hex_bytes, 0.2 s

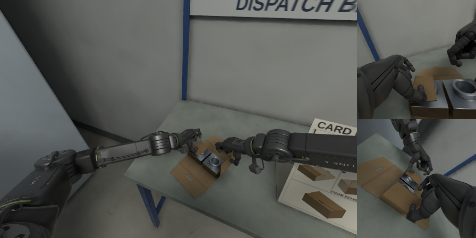R 179 462 320, -9 99 9, -68 -12 73, 25, tips 13 13 90, 13 65 91, 5 37 62, -8 34 55, -18 33 50. L 90 475 399, 64 77 4, -36 34 -87, 26, tips 14 -13 91, 13 -66 91, 5 -37 62, -8 -34 55, -17 -33 50. Base. Camera 535, 0 64 76, 100 0 0

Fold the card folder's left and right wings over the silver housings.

800800800800800800B03800800800800800800800800800800800800800800800800800800800800800ABF7F37F77FE800800800800800800800800800800800800800800800
